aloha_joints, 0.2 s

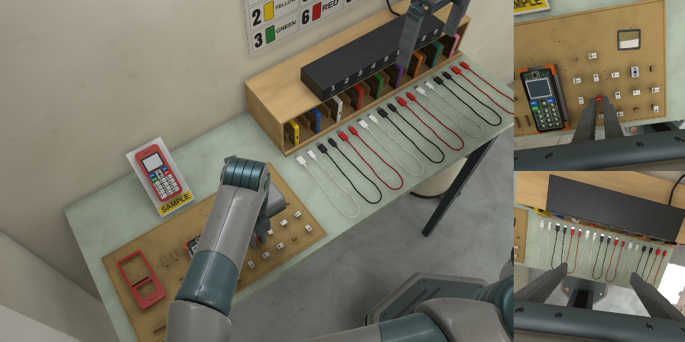R joints 115 29 -86 106 -64 99 -100, 514 -93 276, 0 0 -100, 0 -100 0, 128. L joints 97 70 -101 122 -91 85 47, 484 388 29, 0 0 -100, -9 -100 0, 13. Torso joints 654. Base. Camera 155 559 904, 46 -27 -85, -60 -80 -7
[1.685, 1.218, -1.755, 2.127, -1.581, 1.484, 0.820, 0.10, 2.007, 0.499, -1.505, 1.853, -1.124, 1.719, -1.740, 1.00, 0.654, 0.000, 0.000, 0.000]

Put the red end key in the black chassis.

[1.753, 1.279, -1.765, 2.057, -1.536, 1.528, 0.687, 0.08, 2.007, 0.498, -1.505, 1.853, -1.124, 1.719, -1.739, 1.00, 0.654, 0.000, 0.000, 0.000]
